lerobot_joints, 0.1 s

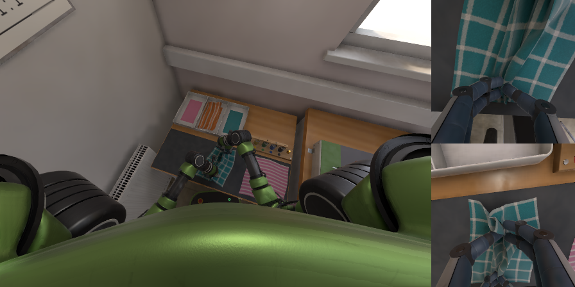R joints -15 -10 109 32 -74 126, 409 -73 49, -1 0 -100, -39 -92 1, 0, tips 0 -8 143, 12 8 145, -12 8 145. L joints -33 -19 110 40 -85 98, 271 16 15, 0 0 -100, -39 -92 0, 0, tips 0 8 143, 12 -8 145, -12 -9 145. Torso joints 698. Base. Head -3 66. Camera 91 -3 877, 41 -2 -91, -5 -100 0
{"right_j1.pos": -15.4, "right_j2.pos": -10.5, "right_j3.pos": 108.7, "right_j4.pos": 31.6, "right_j5.pos": -73.7, "right_j6.pos": 126.1, "right_grip.pos": 0, "right_thumb_x.pos": 0.0, "right_thumb_y.pos": -7.9, "right_thumb_z.pos": 142.8, "right_index_x.pos": 11.5, "right_index_y.pos": 8.2, "right_index_z.pos": 144.8, "right_middle_x.pos": -11.5, "right_middle_y.pos": 8.5, "right_middle_z.pos": 144.9, "left_j1.pos": -32.8, "left_j2.pos": -18.6, "left_j3.pos": 109.8, "left_j4.pos": 39.5, "left_j5.pos": -84.6, "left_j6.pos": 98.2, "left_grip.pos": 0, "left_thumb_x.pos": 0.0, "left_thumb_y.pos": 7.6, "left_thumb_z.pos": 142.9, "left_index_x.pos": 11.5, "left_index_y.pos": -7.7, "left_index_z.pos": 144.5, "left_middle_x.pos": -11.5, "left_middle_y.pos": -8.7, "left_middle_z.pos": 144.6, "t1.pos": 697.7, "forward.pos": 0.0, "left.pos": 0.0, "turn_left.pos": 0.0, "pan.pos": -3.1, "tilt.pos": 66.0}

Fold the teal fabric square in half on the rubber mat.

{"right_j1.pos": -15.4, "right_j2.pos": -10.5, "right_j3.pos": 108.7, "right_j4.pos": 31.6, "right_j5.pos": -73.7, "right_j6.pos": 126.1, "right_grip.pos": 0, "right_thumb_x.pos": 0.0, "right_thumb_y.pos": -1.5, "right_thumb_z.pos": 140.1, "right_index_x.pos": 11.5, "right_index_y.pos": 2.6, "right_index_z.pos": 142.7, "right_middle_x.pos": -11.5, "right_middle_y.pos": 2.7, "right_middle_z.pos": 142.7, "left_j1.pos": -32.9, "left_j2.pos": -18.6, "left_j3.pos": 109.6, "left_j4.pos": 39.4, "left_j5.pos": -84.4, "left_j6.pos": 98.2, "left_grip.pos": 0, "left_thumb_x.pos": 0.0, "left_thumb_y.pos": 1.5, "left_thumb_z.pos": 140.1, "left_index_x.pos": 11.5, "left_index_y.pos": -1.9, "left_index_z.pos": 142.8, "left_middle_x.pos": -11.5, "left_middle_y.pos": -2.7, "left_middle_z.pos": 142.7, "t1.pos": 697.7, "forward.pos": 0.0, "left.pos": 0.1, "turn_left.pos": 0.0, "pan.pos": -3.1, "tilt.pos": 65.9}
